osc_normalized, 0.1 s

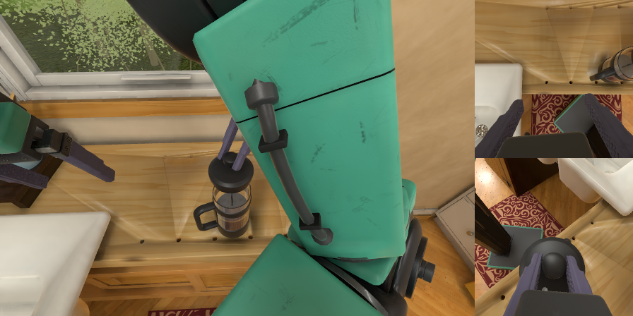R 305 -254 292, 0 57 -82, 100 0 0, 30. L 393 -30 369, 26 -22 -94, -64 -77 0, 80. Camera 107 -59 597, 46 -50 -74, -73 -68 0

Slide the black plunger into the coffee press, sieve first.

[-0.001, -0.002, -0.098, 0.000, 0.000, 0.000, 1.00, 0.000, 0.000, 0.000, 0.000, 0.000, 0.000, -1.00]
